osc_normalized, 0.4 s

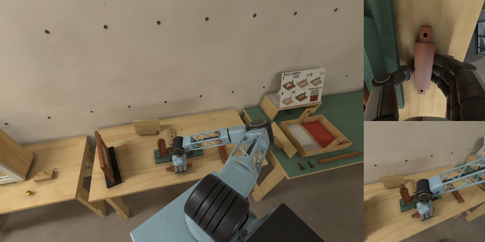R 492 -173 23, -1 1 -100, -92 40 1, 38, tips 0 -34 175, 30 28 178, 0 27 178, -30 27 178. Camera 4 157 1181, 54 -39 -74, -59 -81 0

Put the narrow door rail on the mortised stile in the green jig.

[0.001, -0.002, 0.086, 0.000, 0.000, 0.000, 0.69, 0.000, 0.000, 0.000, 0.000, 0.000, 0.000, 0.000, 0.000, 0.000, 0.000, 0.000, 0.000]
